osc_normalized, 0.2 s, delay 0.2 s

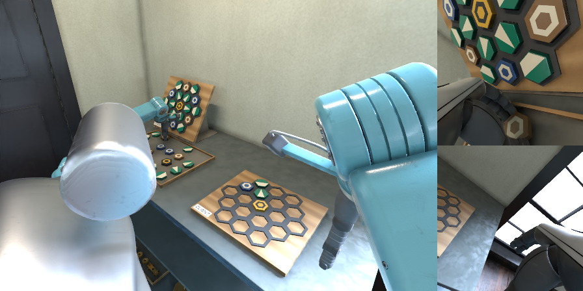R 482 -297 296, 0 0 -100, 100 0 0, 96, tips 15 -12 123, 21 106 124, 4 106 125. L 599 686 25, 0 0 -100, -39 -92 0, 39, tips 15 -19 124, 21 -74 125, 4 -74 125. Base. Camera 199 -374 550, 51 73 -46, 83 -56 3

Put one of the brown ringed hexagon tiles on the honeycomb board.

[0.000, 0.000, 0.000, 0.000, 0.000, 0.000, -1.00, 0.000, 0.000, 0.000, 0.000, 0.000, 0.000, 0.000, 0.000, 0.000, 0.004, -0.018, 0.081, 0.000, 0.000, 0.000, 0.49, 0.000, 0.000, 0.000, 0.000, 0.000, 0.000, 0.000, 0.000, 0.000, 0.000, 0.000, 0.000]
